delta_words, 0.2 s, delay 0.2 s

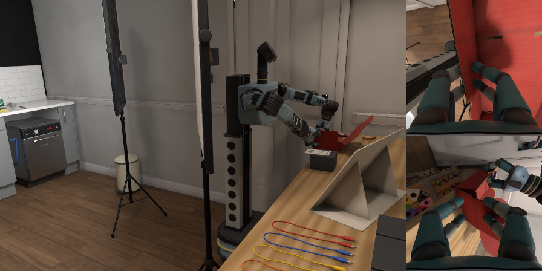R 620 489 1707, 60 49 63, 34 -87 35, 33, tips 19 -26 131, 19 24 131, -19 25 131, -19 -26 131. L 706 537 1884, -24 96 16, 78 28 -56, 0, tips 19 2 129, 19 -10 131, -19 -7 130, -19 6 129. Base. Camera 1392, -1 25 97, 100 4 0

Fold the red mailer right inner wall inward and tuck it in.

R right 20 up 11 away 6 tipnear 3 ccw 3 tipleft 2 open 3i500504501m500504500r500500500 L left 1 down 2 away 2 cw 1 tipleft 1t500479486i500540468m500535471r500467476 B500500500
